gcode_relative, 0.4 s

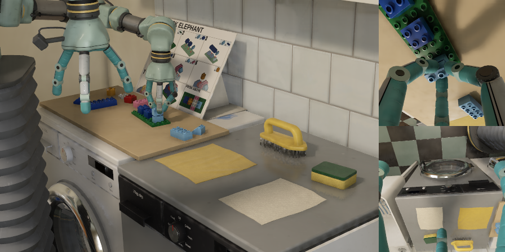R 401 -377 318, 0 0 -100, 0 100 0, 142, tips 0 -82 147, 71 41 147, -71 41 147. L 523 298 65, -7 -1 -100, 89 44 -7, 11, tips 0 12 145, 12 -7 146, -13 -8 145. Base. Camera 554 -1562 664, 3 94 -34, 100 -4 -3

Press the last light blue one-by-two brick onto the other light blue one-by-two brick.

T1 G91 G1 X-0.3 Y0.0 Z0.1
T2 G91 G1 X-1.2 Y-0.3 Z-5.3 A0.0 B0.0 C0.0 S11.6
T2 M100 (thumb) 0.0 1.2 1.1
T2 M100 (index) -0.1 -1.1 0.0
T2 M100 (middle) 1.4 -0.6 -0.5
